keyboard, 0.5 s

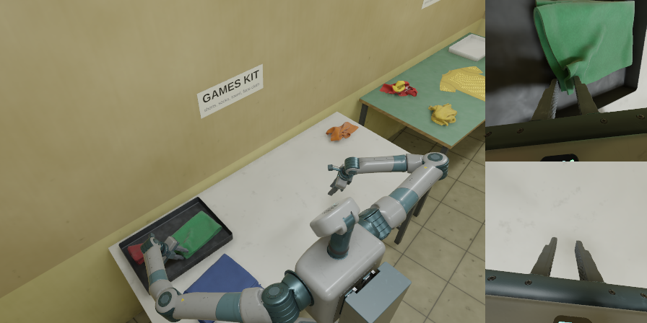R 384 1455 1256, -22 94 27, 38 -17 91, 38. L -397 1591 984, 38 85 37, 61 -53 59, 32. Base. Camera 1625, -4 70 72, 100 6 0

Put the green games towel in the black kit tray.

L> d3 r2 w2 x8
